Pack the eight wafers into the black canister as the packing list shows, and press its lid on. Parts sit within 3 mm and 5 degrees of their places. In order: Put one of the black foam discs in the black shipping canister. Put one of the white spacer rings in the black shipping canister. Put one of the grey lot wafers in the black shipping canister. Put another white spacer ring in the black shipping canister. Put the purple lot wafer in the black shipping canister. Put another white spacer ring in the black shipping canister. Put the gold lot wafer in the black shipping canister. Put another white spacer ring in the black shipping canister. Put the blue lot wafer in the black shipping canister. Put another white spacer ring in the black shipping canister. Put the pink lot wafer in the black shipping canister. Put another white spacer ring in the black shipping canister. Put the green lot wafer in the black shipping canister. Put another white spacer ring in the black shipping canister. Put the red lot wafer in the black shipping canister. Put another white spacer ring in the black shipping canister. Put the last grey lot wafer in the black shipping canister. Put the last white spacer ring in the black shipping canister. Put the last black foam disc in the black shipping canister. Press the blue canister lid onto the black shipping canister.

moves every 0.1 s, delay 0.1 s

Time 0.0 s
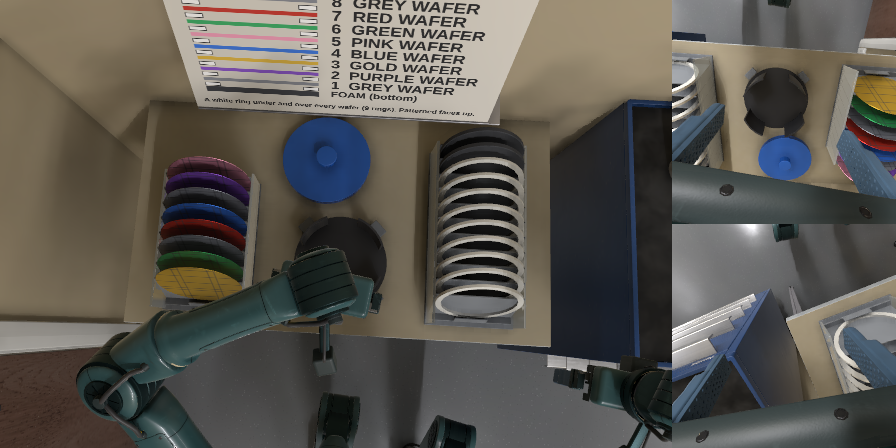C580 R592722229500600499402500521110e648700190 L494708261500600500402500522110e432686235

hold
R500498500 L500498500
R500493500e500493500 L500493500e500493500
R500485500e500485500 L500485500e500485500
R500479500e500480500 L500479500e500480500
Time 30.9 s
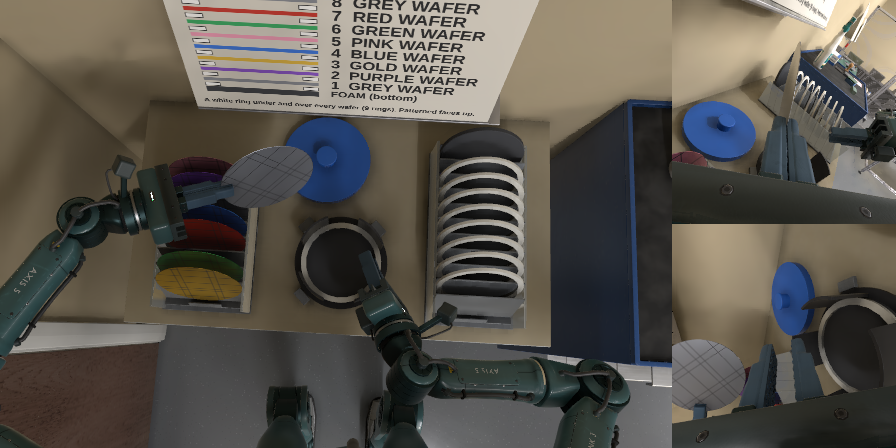C580 R515738285468542585550584478016e606728224 L463725308586522547551460424000e375691223

R542470534525477480500 L533513519485466495500
R545474524526476479500 L532511512485467494500e518529521
R547481511525475479500 L531509502485467492500e525536524
R548488499522474478500 L531509492485467489500
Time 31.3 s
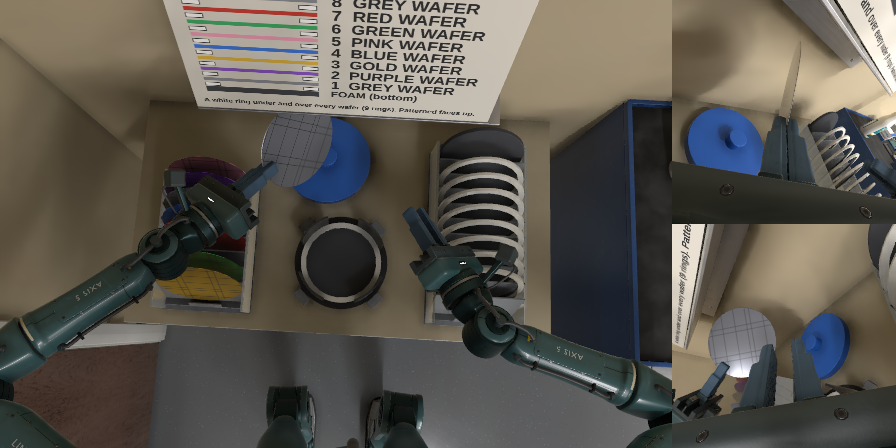C580 R534726296447522582572562530016e627707210 L477730314556530577575442468000e383702232

R550496488520473476500 L532506482485467485500
R550504479518472476500 L530506471486469482500
R550509471515471475500 L528506459486470479500
R549514466512471474500 L525507450487472477500
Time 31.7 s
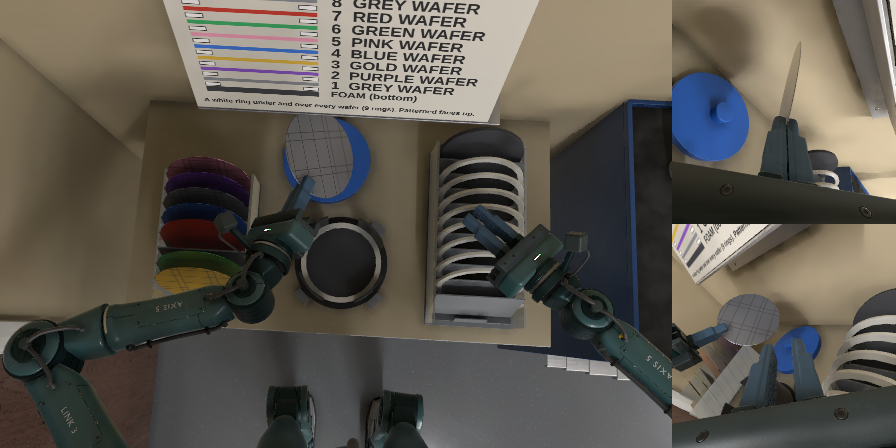C580 R554726290427524564568525568016e635691191 L489732304528537589564424512000e403721242

R547519463509469474500 L521509444488476477500
R546523462505467475500 L517512440488480477500
R538525466499468478500 L510516444491486479500
R528526474494472483500 L504518453495490482500e512527477
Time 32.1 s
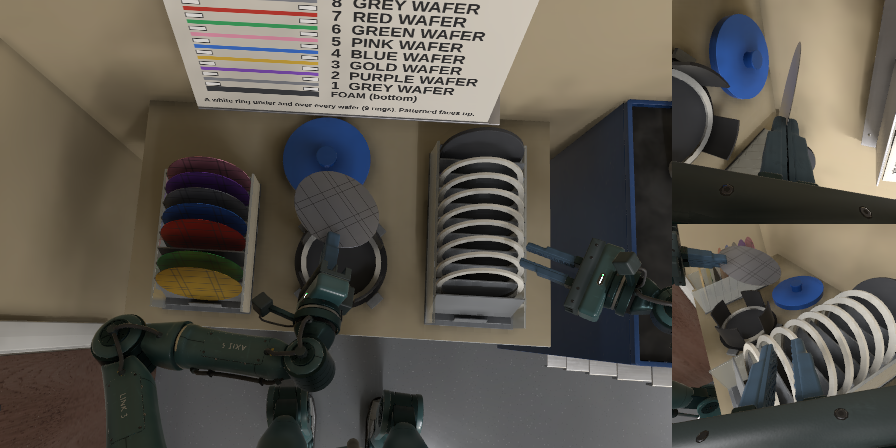C580 R575734274418548531533495594016e636688186 L497736279513547588527413542000e421738238

R514522485490479489500 L500516466498494487500
R504516493489487494500 L499512477500497491500
R499509498493494497500 L500507488
L500502497500500499500
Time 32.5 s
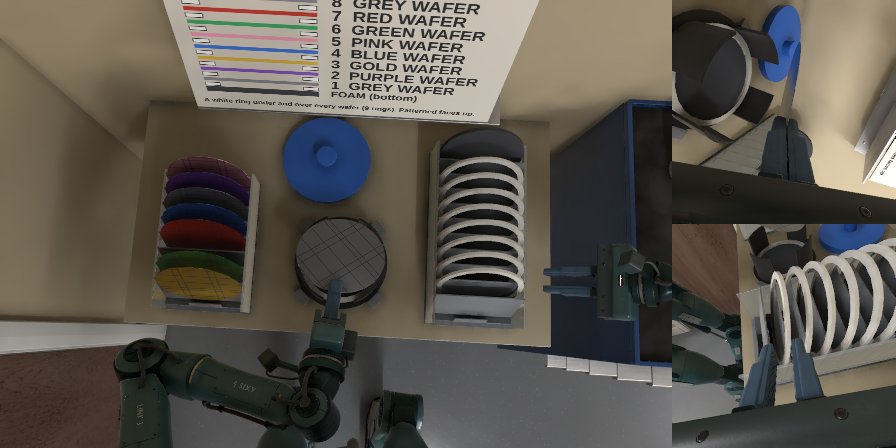C580 R581743268421561502506505600016e635690194 L497742266514547587507411546000e421744231

hold
L500500500
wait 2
R499501500
R498501500
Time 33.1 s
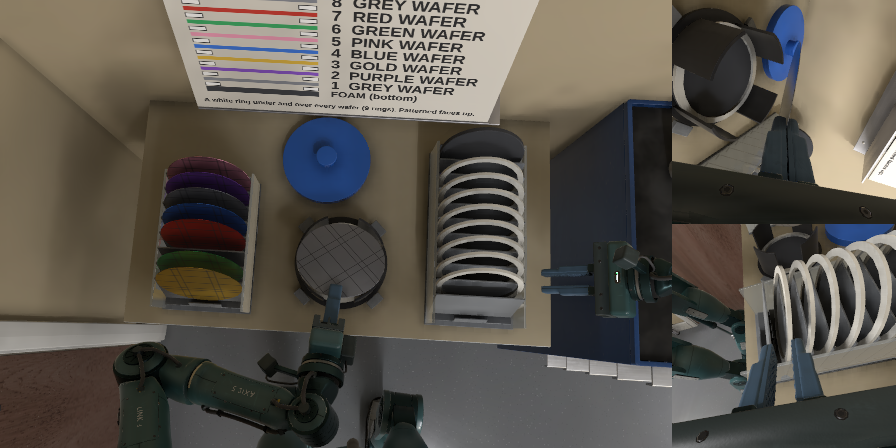C580 R581743268421562501506506600016e635690194 L497742266514547587507412546000e421744231

hold
hold
hold
R499501501498500500500 L500508501502500500500
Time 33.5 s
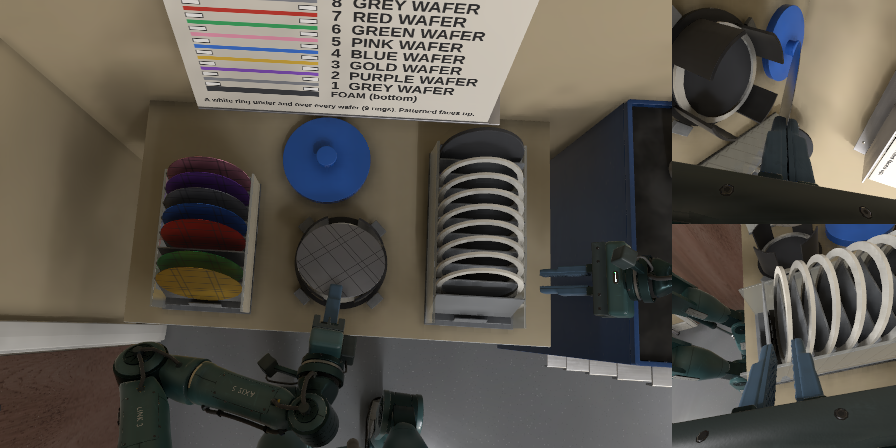C580 R581743268421562501506506600016e635690194 L497742266514547587508412546000e421744231

R496503502495500500500 L500516501504500499500
R494506503492500501500 L500519502504500499500
R493508504490500501500 L500519502505500499500
R491509503489500501500 L501520502505500499500
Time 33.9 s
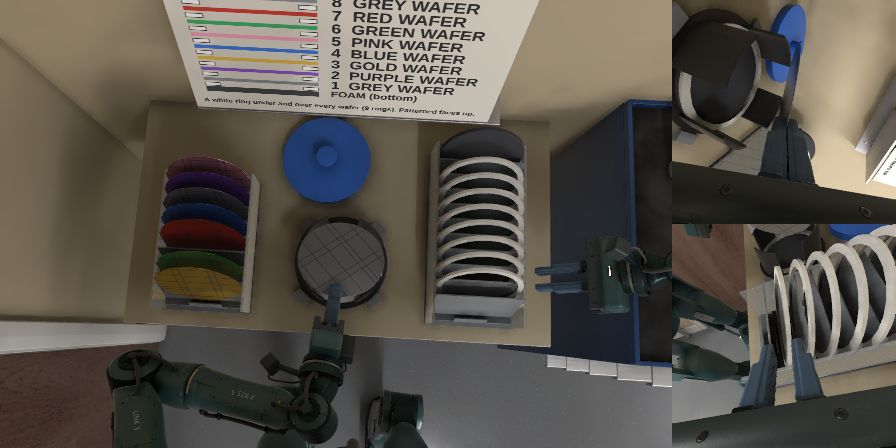C580 R578745269421560494506517598016e633693200 L497750266515541590506409540000e417745228

R490508502491500500500 L500520502505500499500
R491508501493500500500 L500519501505500500500
R491507500495500500500 L500518500505500499500e496501497
R490507499497500500500 L500516500506500499500
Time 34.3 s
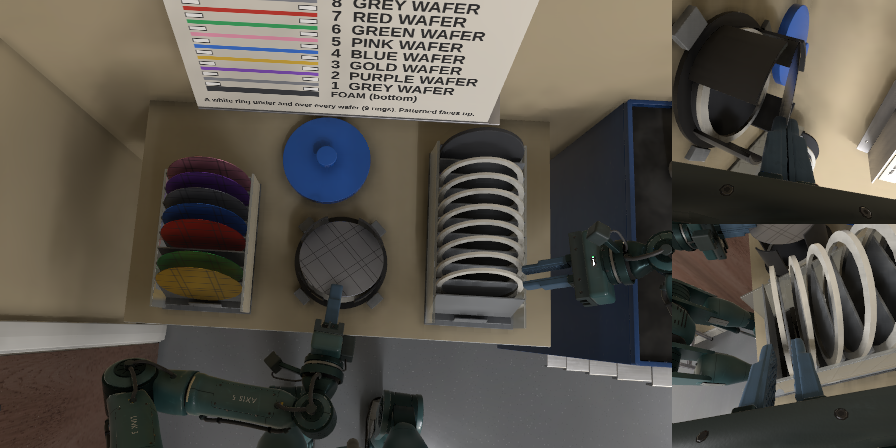C580 R574749270420559487506528596016e631695205 L497759267515533593505406533000e415746225

R490507499498500500500 L500514500506500499500
R491507499 L500514499505500499500
R492506498499500500500 L500513499506500499500
R495504498 L500513499506500499500
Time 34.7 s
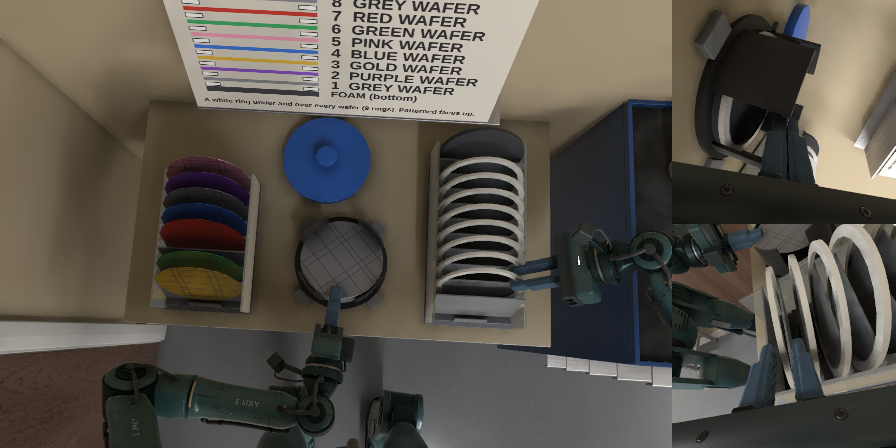C580 R570752269420559486506530595016e631696206 L497765267516524596504403524000e415747222

R499501500499500500500 L500513499506500499500
R500500500 L500512499505500499500
R500500500 L500510499504500500500
L500505500
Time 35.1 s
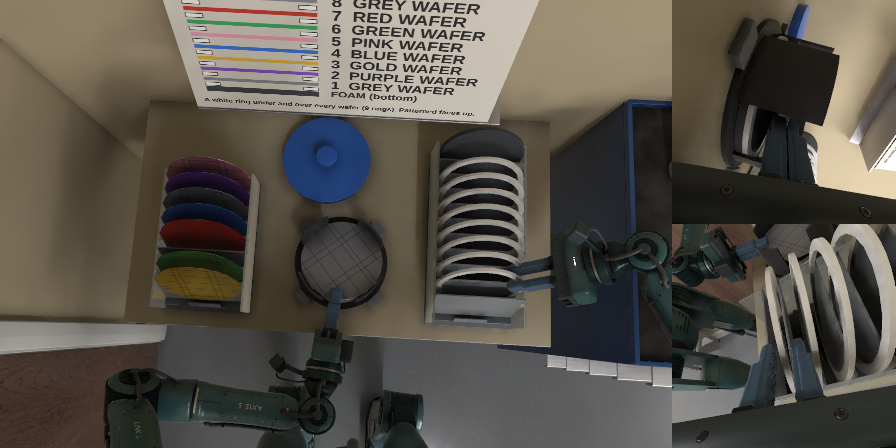C580 R569752269420559485506531595016e631697206 L497770266516516597503401516000e415748221

L500502500501500500500
hold
hold
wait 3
R501500500 L500500501
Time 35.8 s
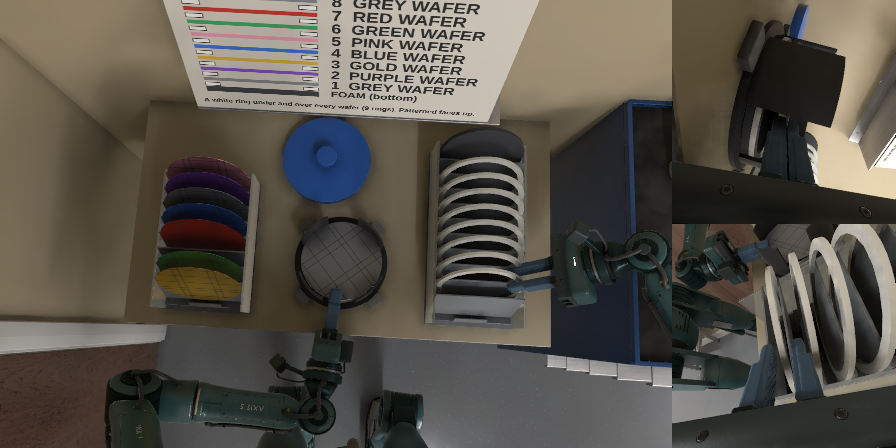C580 R570752269420559485506531595016e631697206 L497771266516516597503401515000e415748220

hold
hold
hold
R500500500500500500484 L500500500500500500516
hold
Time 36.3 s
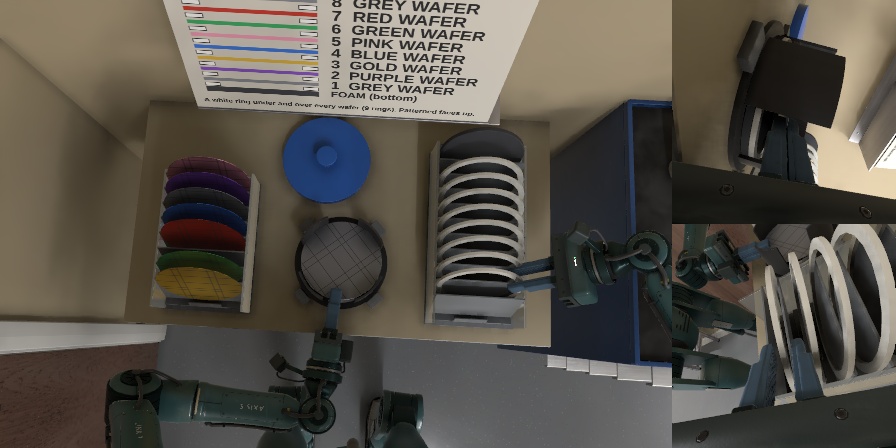C580 R570752269420559485506531595011e631697206 L497771266516516597503401515005e415748220

hold
hold
hold
hold
R500496500501501501500 L500499498497500500500
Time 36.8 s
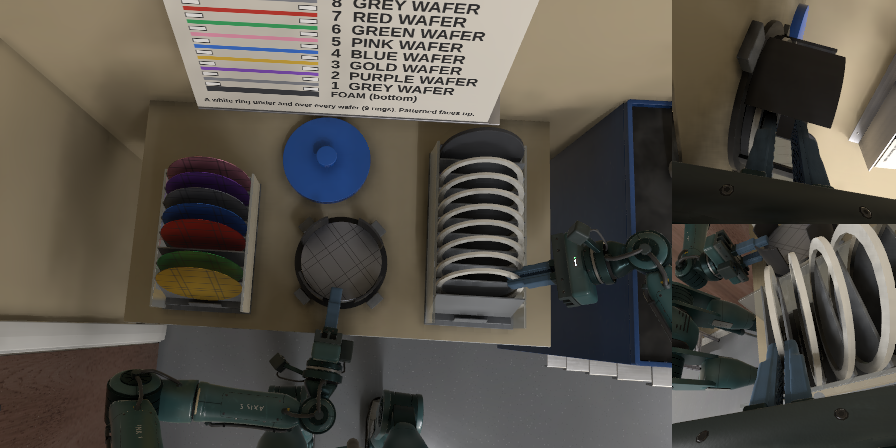C580 R570752269420559485506531595004e631697206 L497771266516516597503401515016e415748220

R501489500503501503500 L499499494491500501500
R502481501503501505500 L498500489485500503500
R502476502503502506500 L497500486481500503500e497497501
R502472504503502507500 L497495488482501503500
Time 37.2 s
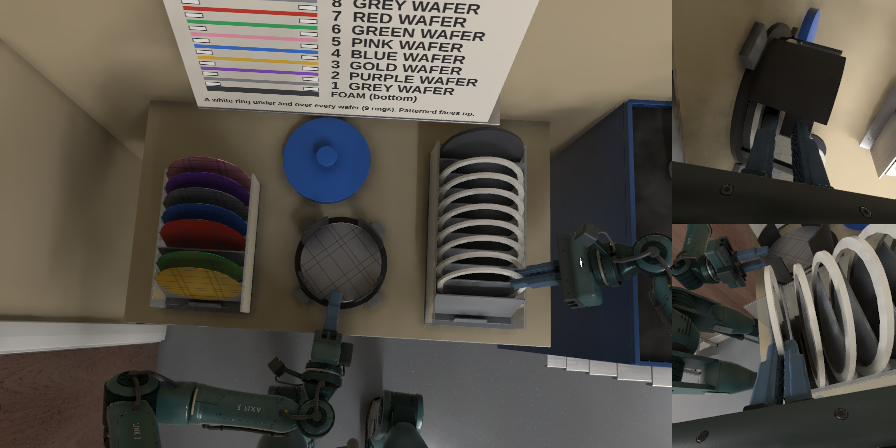C580 R570745269416554490506527596004e632695203 L497770262515536592506407536016e414748220

R501466507503502509500 L499487493484503503500
R495460509503502511500 L499477499486506503500
R485456512504503513500 L499468504488509502500
R473459513504506515500 L498467518493511505500
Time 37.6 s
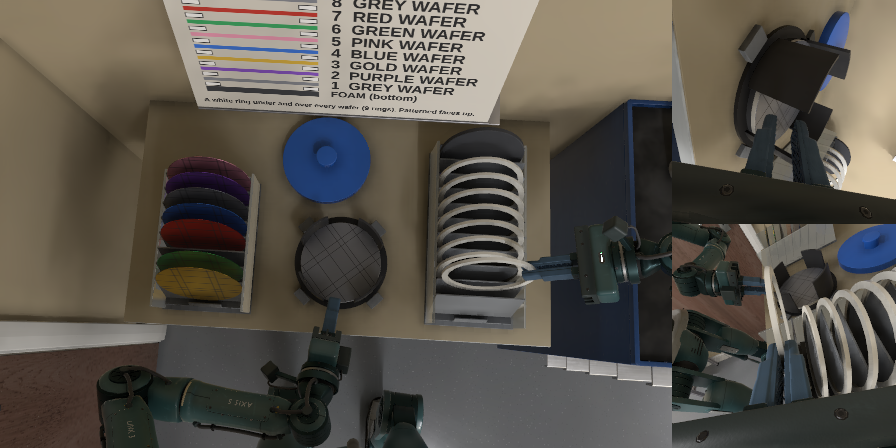C580 R569730273410543495506524597004e633693202 L496763261519554582512416553016e411744225

R461468514502509515500e500499502 L496473539501511510500e488471530
R457479518498515515500 L492476554507511512500e484466529
R461491524494523514500 L486477558512511513500e478465520
R466500528490528512500 L480475558516511514500e473464511
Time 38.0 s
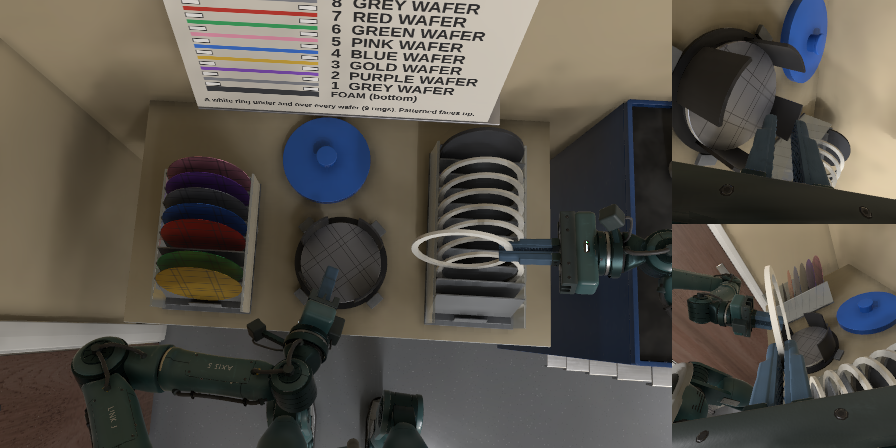C580 R553718280403522512518526595004e632694203 L493751279524555580533418546016e405730237

R470505529489529511500 L477473556519512514500e471464504
R473509528488529510500 L474471553522515515500
R474512526486530510500 L470468550524518517500
R475512523486529509500 L469467542525520518500
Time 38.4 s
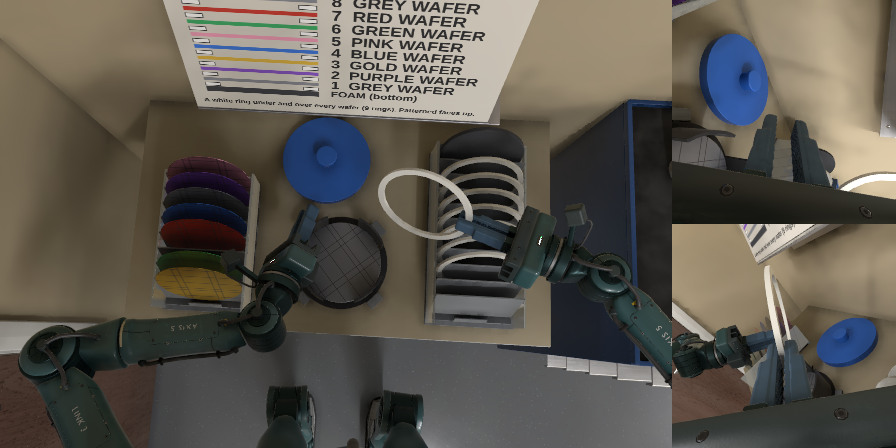C580 R539720293414512550549547573004e630700206 L483738304532535588558419512016e391714236

R475511519486528509500 L468468534525522520500
R475510513486527510500 L468475524523524522500
R474509508485527511500 L466482517521525524500
R474507501485526512500 L466490509518525525500
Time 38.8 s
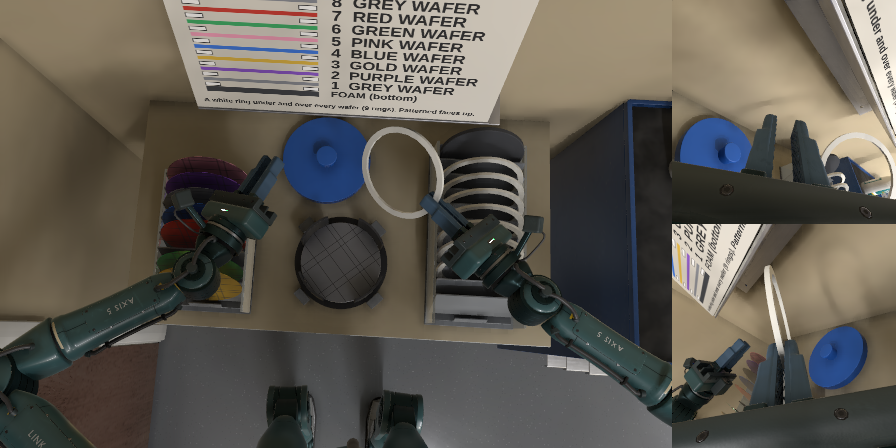C580 R527725300443517581564570530004e622712215 L467725318557517580576451457016e379701227

R473505494486525513500 L465495503515526526500
R472504485485524514500 L464500498513527528500
R472503476485524515500 L464504494510526528500
R473505468484523516500 L463508491507526529500
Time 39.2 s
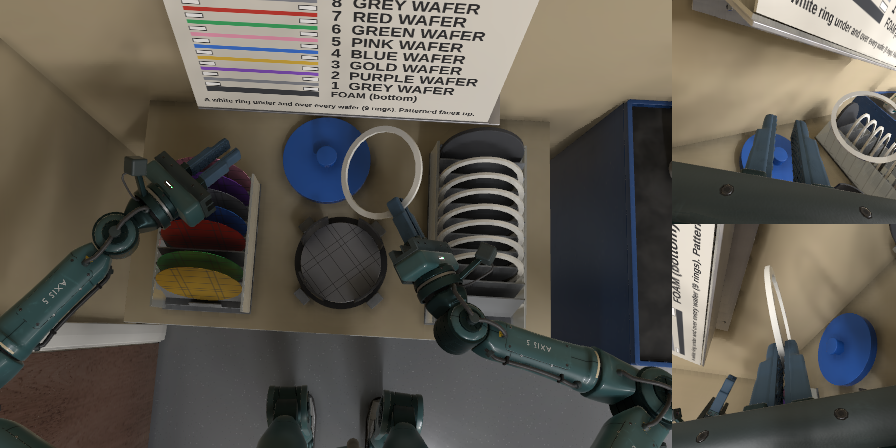C580 R516726295467526591554584495004e602730226 L453724319574528561566488426016e375692221

R473507460484521518500 L461510490504526530500
R476511457485519517500 L462513491501526530500
R478516457487517516500 L463515492497526530500
R481522462490515514500 L467517495492525528500
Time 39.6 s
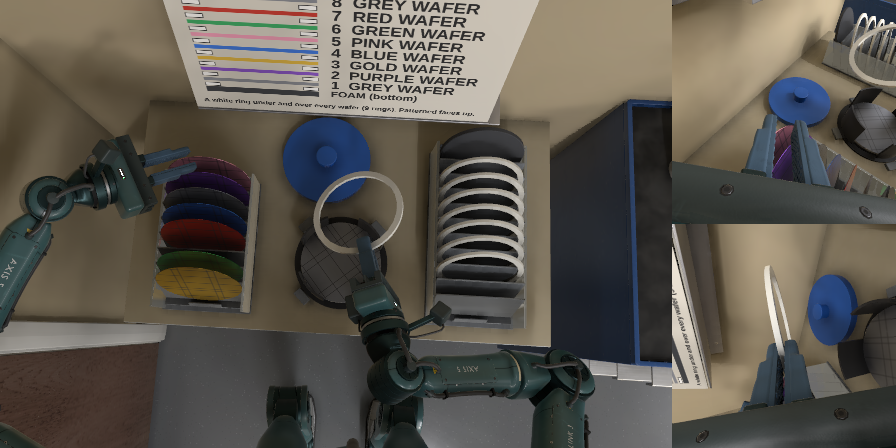C580 R505730278486542590525589462004e576745226 L435728315573559533530515406016e377687226

R486526472494513511500 L474520498486523523500
R491525482498509507500 L484518500484518517500
R495520489500505504500 L494514501487511511500
R497512494500503502500 L500509501491506506500
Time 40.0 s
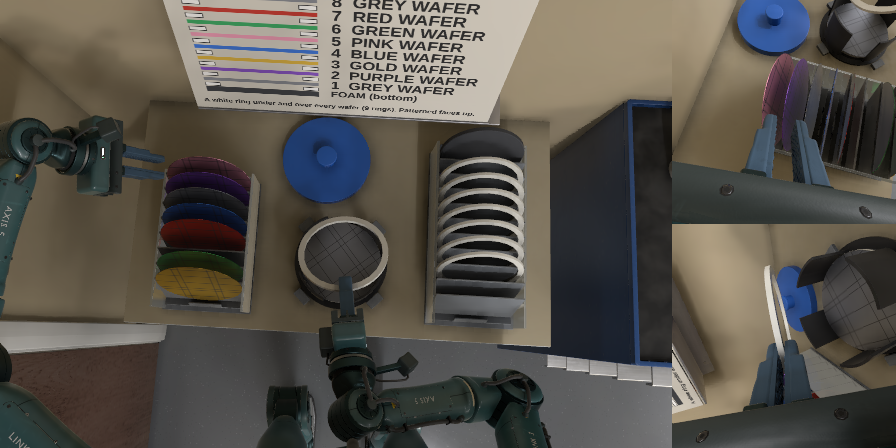C580 R499740266495547588504588453004e568752217 L424736314557582499497500400016e388685241

hold
hold
R500500500
hold
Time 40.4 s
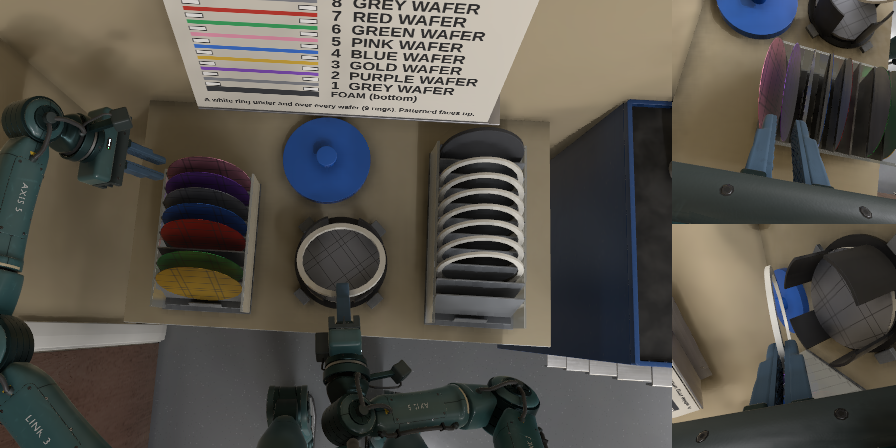C580 R499742265496547588502588453004e568752217 L424737314554584492494495400016e390685244

hold
R500508501502500500500 L501502501497500500500
R500516501504500500500 L502504501495500500500
R501519501505500500500 L505507502492500500500
R501519502505499500500 L505510502490500501500
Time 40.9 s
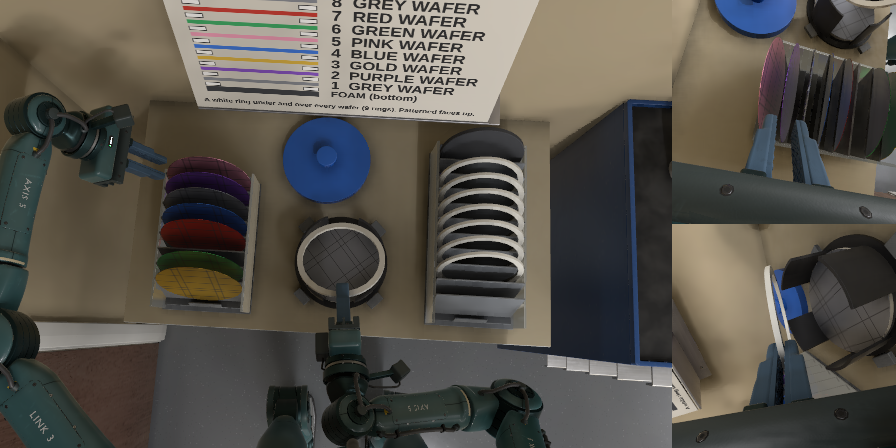C580 R499747266496543590502590457004e571753214 L425739314554583486494487401016e395686247

R500520502505499500500e512499496 L506511502490500501500
R500520502505500501500e510500496 L506511501491500501500
R500518501506500501500e508501495 L506510499493500501500
R500517500506500500500 L506510498495500500500
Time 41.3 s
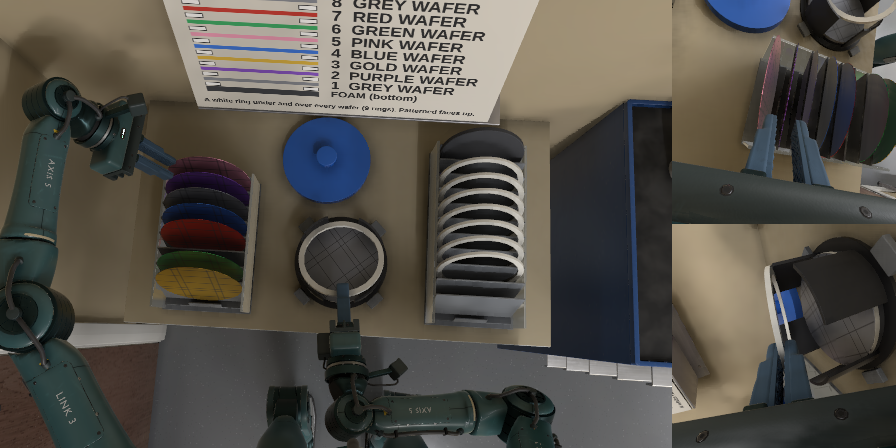C580 R499755267496536593501593464004e576753212 L427743315553581476494475403016e405689254

R501516500506500500500 L506509497497500500500
R501514500506500500500 L506509497498500500500
R500513499506500500500 L506509497498500500500
R500513499506500500500 L505508497498500500500
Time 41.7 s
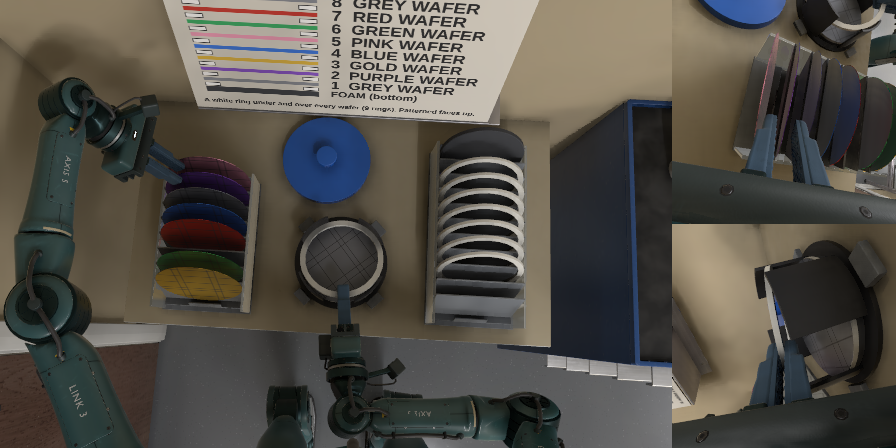C580 R499762267496526597501597474004e577754210 L430747313553580472494470405016e407691255

R500514499506500500500 L503505498
R500513499506500501500
R500511499506500501500
R500510499505500500500
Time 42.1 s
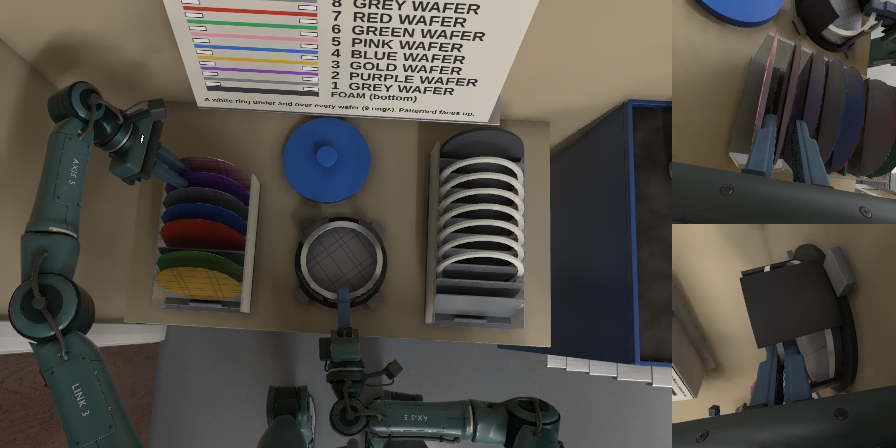C580 R499768266496517599500599483004e577754208 L431749313553580471494469405016e407692255

R500506499
hold
hold
R500500500500500500514 L500500500500500500484
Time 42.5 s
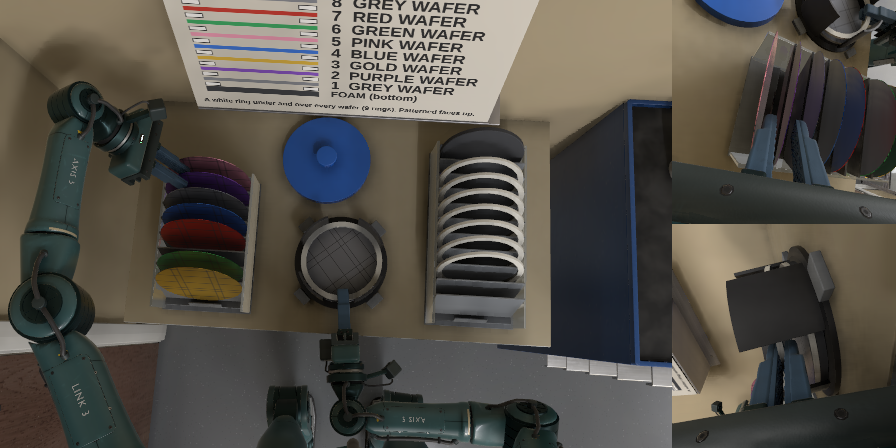C580 R499769266496514599501599486004e577755207 L431749313553580471494469405016e407692255

R500500500500500500512
hold
hold
R500500500499500500500 L500499501
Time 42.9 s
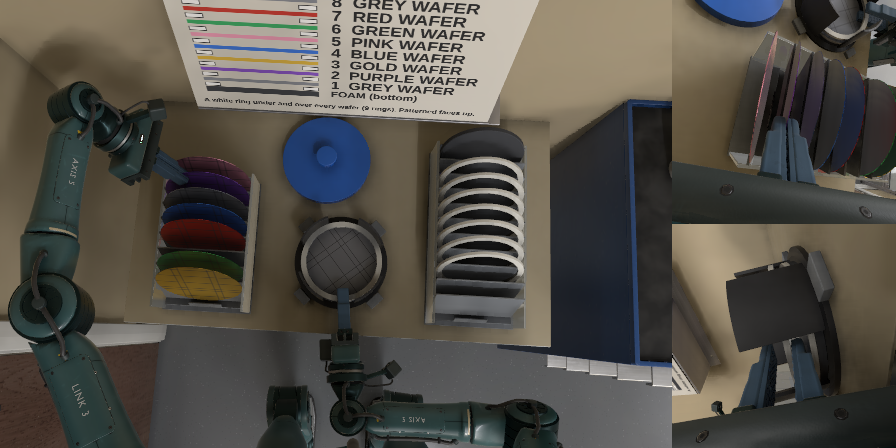C580 R499769266496514599501599486016e577755207 L431749313553580471494469405000e407692255

R500500496493500500500 L499490500502499497500
R501500492486500499500e502499500 L497480500505498493500
R501499487482500499500 L495471499507497490500
R500498485481500499500 L496465500508497489500
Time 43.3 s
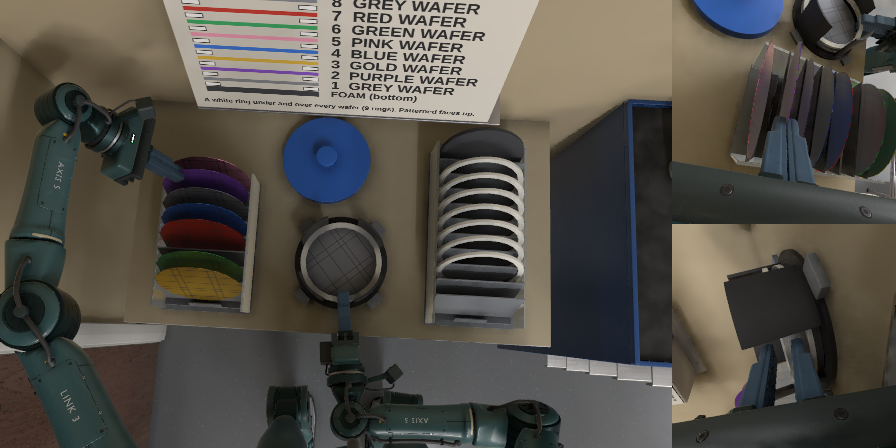C580 R499769263496532595501595468016e578754207 L430741313561576477494476403000e400689251

R500491489482499499500 L497455499511498487500
R500481496484496499500 L503448497514498484500
R501471502487492499500 L524454495511494480500
R504463509490488498500 L545468496505489478500
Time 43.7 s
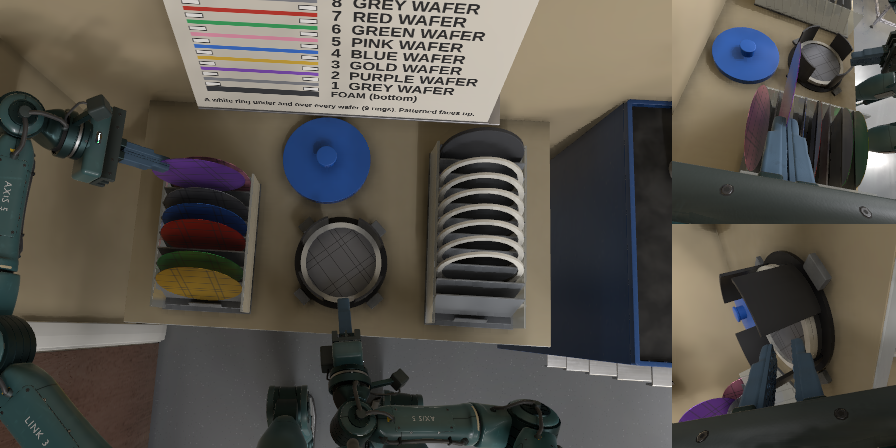C580 R499761260490554584506584446016e578754209 L434721312578562494497495400000e387687240

R511459524498484493500 L552492501497480479500
R519457539506481489500 L550513506491471479500e484515478
R525460547513481486500 L543523509488466480500
R530464549519481483500 L536523511488465481500
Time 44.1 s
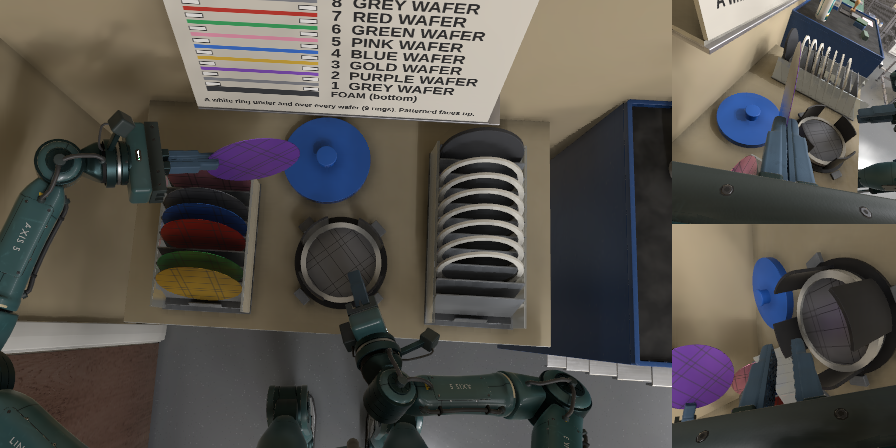C580 R507744275477552582533584457016e591741222 L455723314590537524532482407000e380693231

R535466549523480482500 L534516510488465481500
R538468546525479481500 L533508509488465481500
R540470537526478480500 L532503506488465481500
R542474527526476479500 L532502501487465480500
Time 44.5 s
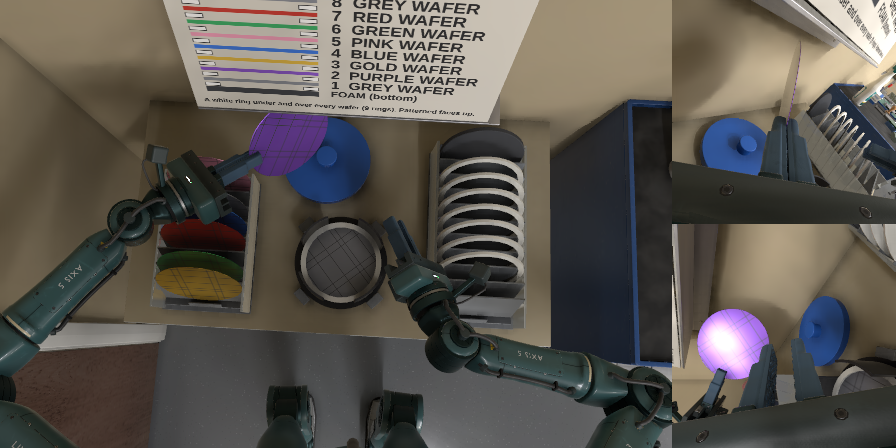C580 R526728296458526587566574510016e615720219 L471726318571520568567450445000e380698229

R544483515524475478500 L531503494486467480500
R546492504523474476500 L530504488484468481500e526528522
R548500492520472476500 L530506479483469481500e534533525
R551507482517471475500 L530509469481469480500
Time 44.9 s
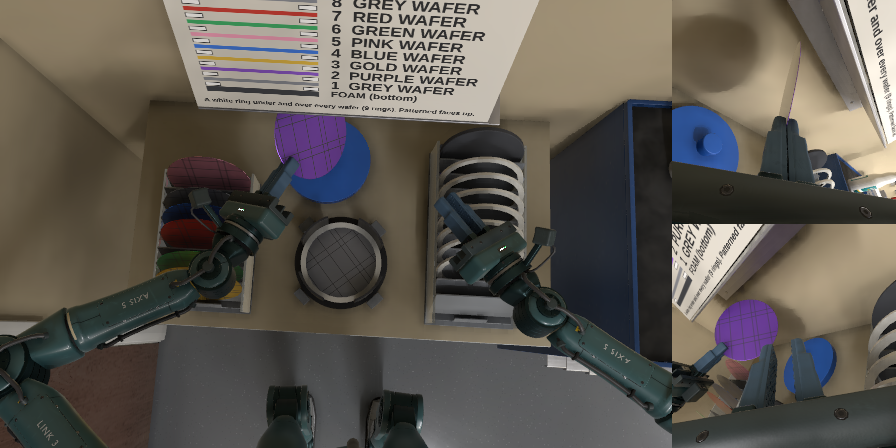C580 R544725298436518574574541553016e631701203 L483728312542522588565425488000e391709238

R551513475514471474500 L528509458481471480500
R551517471512470473500 L527512448480474480500
R551520467509469474500 L523514442481478480500
R548523467504468475500 L518516440484483481500e546537497
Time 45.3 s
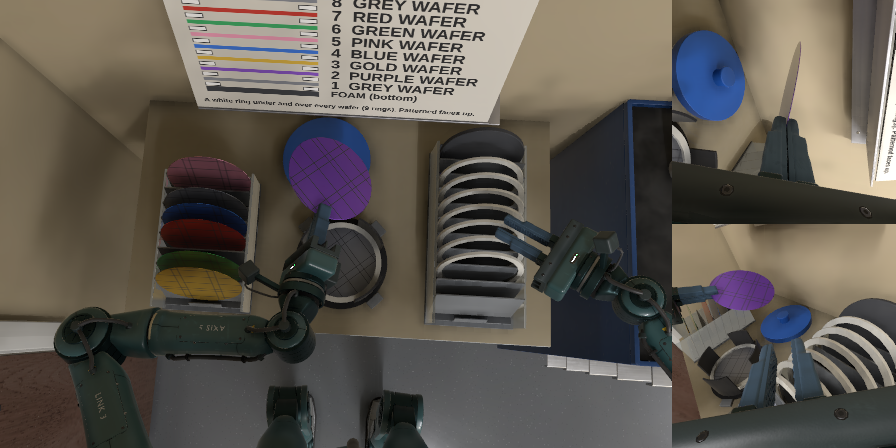C580 R570733283418539542545499589016e635691191 L495733287514542589532413536000e413727244

R541524471499468477500 L511520444489488483500e530533487
R531524477494471481500 L505523451494491485500e515530479
R517520486490479488500 L501520465497495488500e504521480
R505516494489488493500 L500514477499498492500
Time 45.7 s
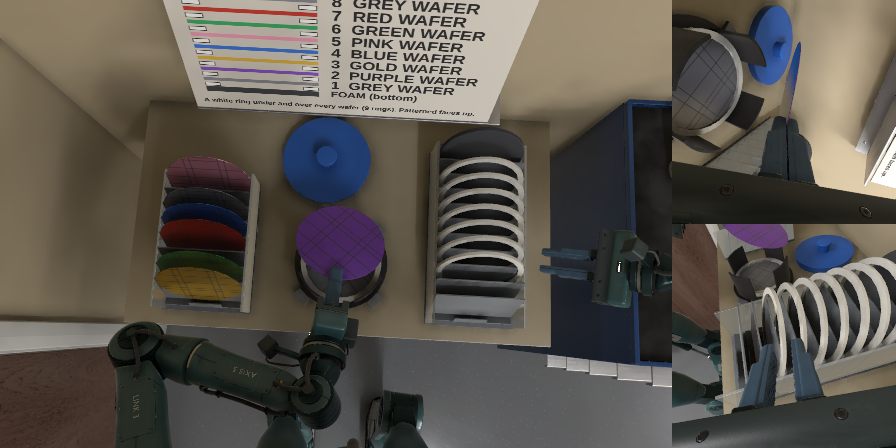C580 R582741275420560506509501600016e634691196 L497742268514547587509412546000e421739237

R499509499493494497500 L499507489
R499503500497498499500 L500503497500500499500
R499501500
hold
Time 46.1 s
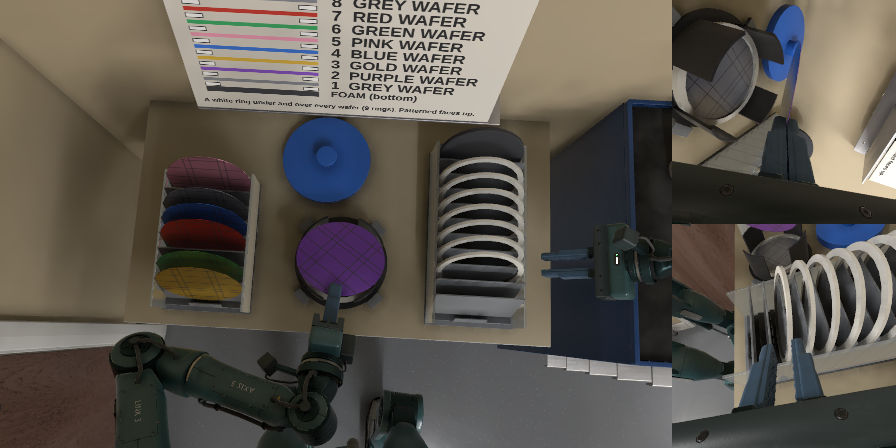C580 R581743275421562501506506600016e633692200 L497743266514547587507412546000e420741235

L500500500
hold
hold
R499500501
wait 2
R500500500
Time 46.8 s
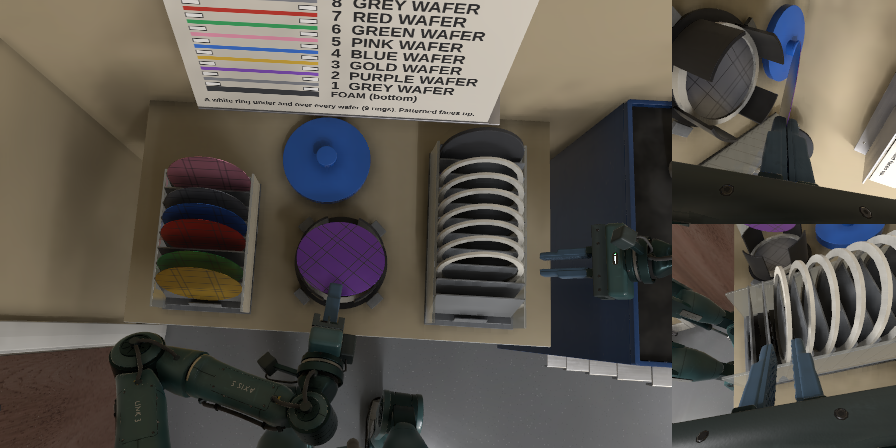C580 R581743275421562501506506600016e633693200 L497743266514547587508412546000e420741235

hold
R499501500499500500500 L500504500501500500500
R497503501496500500500 L500511501503500500500
R495505502493500500500 L500516501504500499500
R493507504491500501500 L500518501505500499500
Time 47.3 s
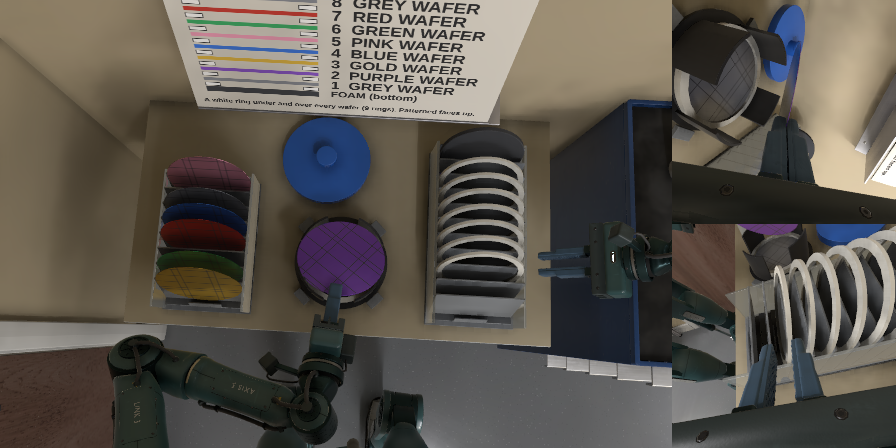C580 R580744275421561498506511599016e632693203 L497747266515544589507410543000e418741233

R492508504490500501500 L500519501505500499500
R490509502490500501500 L500519501505500499500
R490508501492500500500 L500518500505500499500
R490508500495500500500 L501517500505500499500
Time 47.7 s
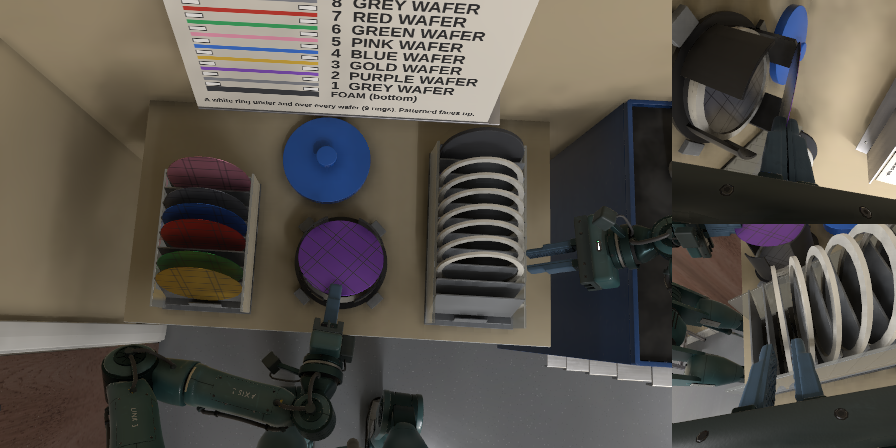C580 R576748277420560489506526597016e630696209 L497755267515536592506407536000e416743229

R490508499497500500500 L501516500505500499500
R490508498497500500500 L500514500505500499500
R490507498 L500513499506500499500e499501498
R491507499498500500500 L500513499506500499500
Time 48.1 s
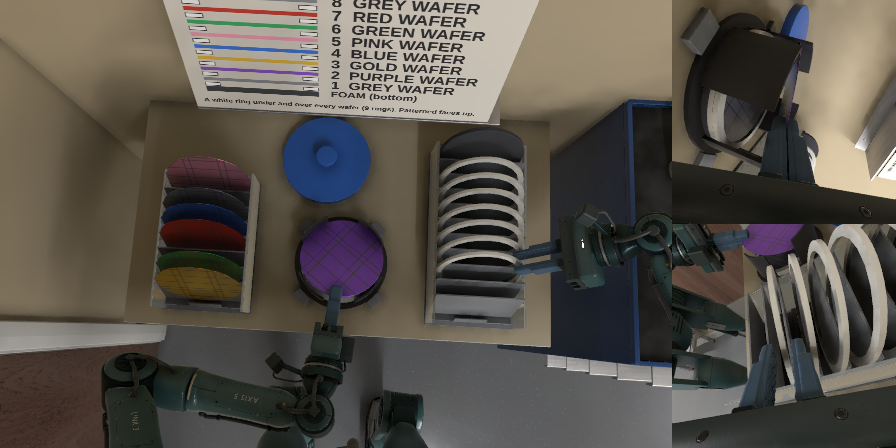C580 R571752276420559486506530595016e629698211 L497762267516527595504404526000e415744227

R493505499 L500512499506500499500
L500513499506500499500
L500511499506500499500
L500510499505500500500
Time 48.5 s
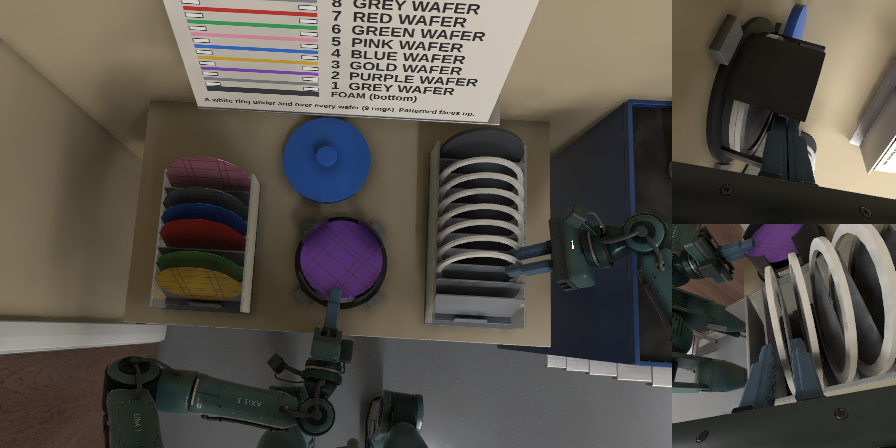C580 R569752276420559486506531595016e628698212 L497767266516519597503402519000e415746225

L500507499503500500500
hold
hold
hold
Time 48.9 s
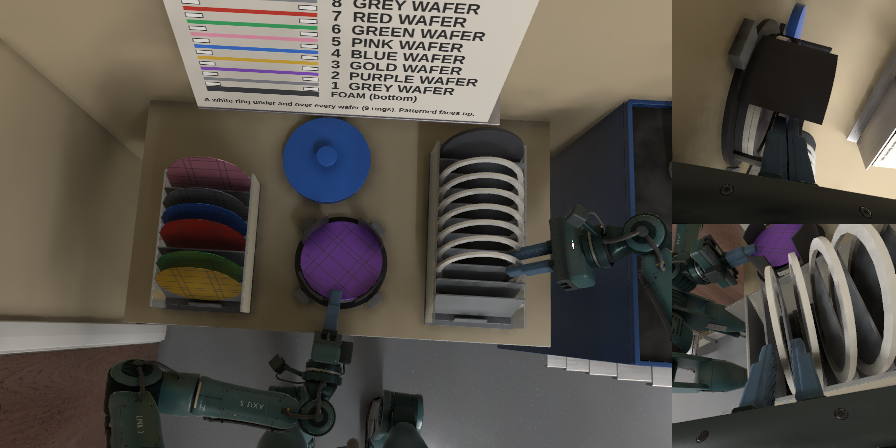C580 R569752276420559486506531595016e628698212 L497769266516516597503401516000e416746225

hold
L500500501501500500500
R501500500
hold
hold
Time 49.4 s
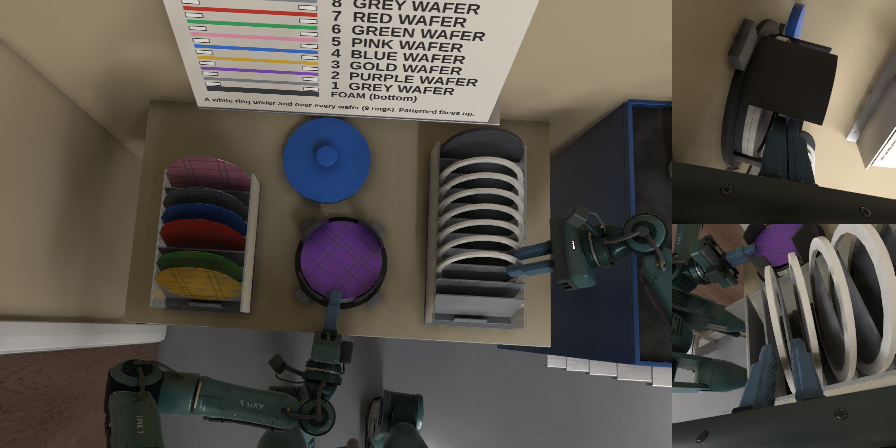C580 R570752276420559486506531595016e628698212 L497769266516515597503401515000e416746225

hold
R500500500500500500484 L500500500500500500516
hold
hold
hold
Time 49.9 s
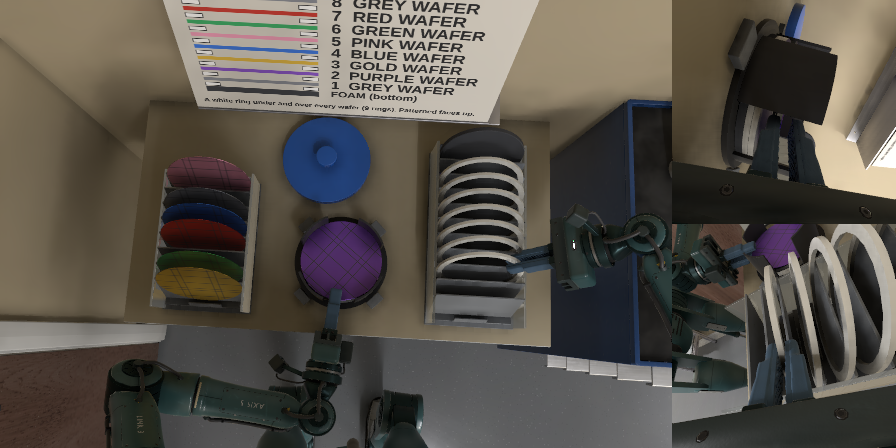C580 R570752276420559486506531595004e628698212 L497769266516515597503401515016e416746225

hold
hold
R500496500501500502500 L499500498496500500500
R501489500502501504500 L499500493490500502500
R502482501503502505500 L498499489484500503500
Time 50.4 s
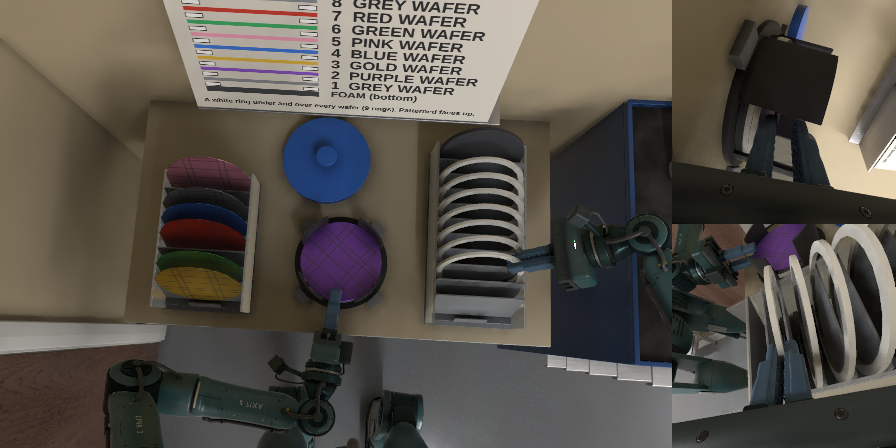C580 R570750276419557487506530595004e629698211 L497769265516523596504403522016e415746224

R502477502503502506500 L498497486479500503500e497497502
R502471504503502508500 L498491488479502503500e497494507
R501465506503502510500 L499482495483505503500
R495460509503503511500 L499474505488508504500
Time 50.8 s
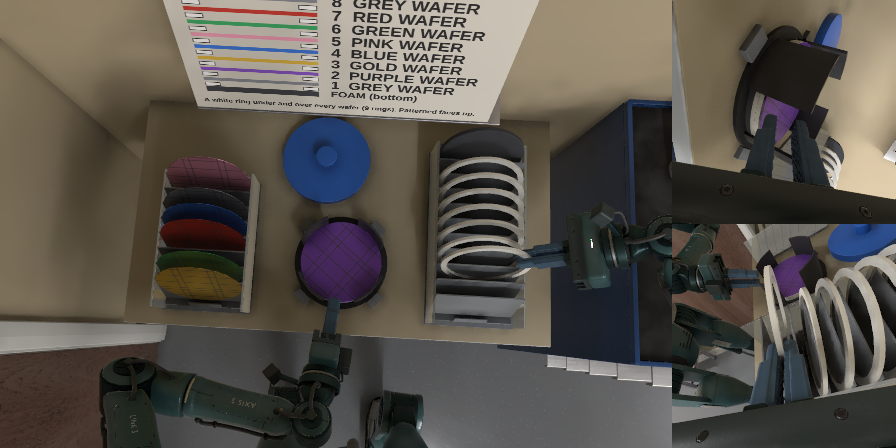C580 R571738278412547492506526596004e630696208 L496765260517550585510413549016e413744227

R485456512504503514500 L498465515491511505500
R472459513504505515500 L496466530496513507500
R460468513502510515500 L494475549503512511500
R456479515498516515500 L488479561510511513500
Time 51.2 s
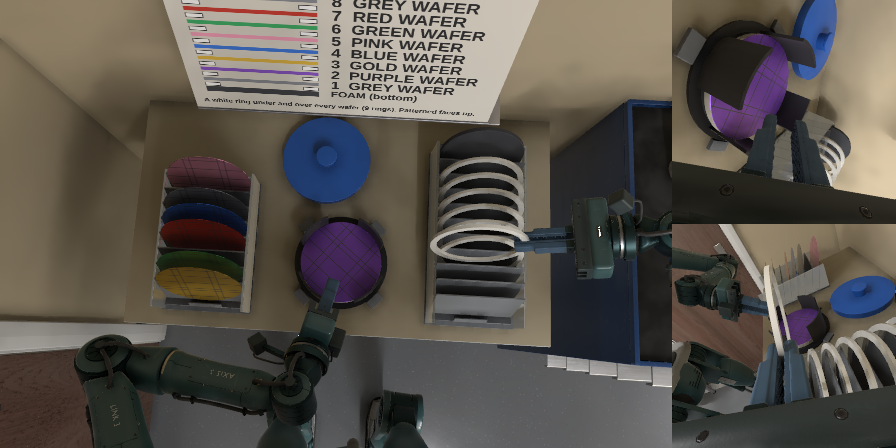C580 R559720283404528503510523597004e630696208 L494751274525557578529419551016e407732237

R461492519493523514500 L482477563514512513500e473460512
R467500521490528512500 L477473560518514513500e466459503
R471506521488529510500 L473471555521517513500
R473510520487529510500 L469469550523520515500
